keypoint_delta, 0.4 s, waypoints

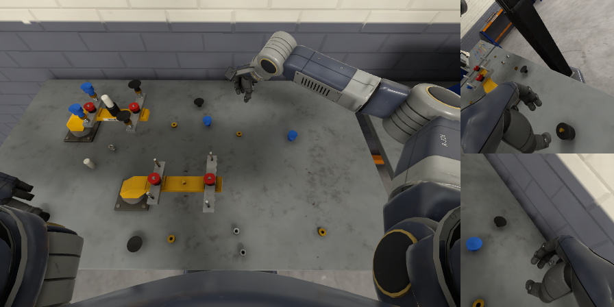R 45 477 502, 0 100 -1, -40 1 91, 28, tips 15 25 125, 23 68 126, 6 69 125, -10 40 66, -22 39 60. L -517 498 128, 0 100 0, -92 0 39, 48, tips 15 -15 124, 23 -79 125, 6 -78 125, -10 -40 66, -22 -39 60. Base. Head 0 60. Camera 594, 0 87 50, 100 0 0

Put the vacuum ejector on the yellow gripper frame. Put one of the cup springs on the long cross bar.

R546557645498500497500499508t500500499i500500499m500500500r500500500l501500499 L475522496502499495496500504t500500500i500501500m500500500r500500499l500500500
